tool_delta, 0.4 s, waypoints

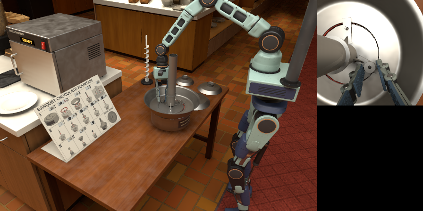R 32 785 1292, 2 97 -23, -99 -1 -12, 31. Base. Camera 923, 1 54 84, 100 -1 0

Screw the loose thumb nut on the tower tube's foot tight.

R500501500508500466500
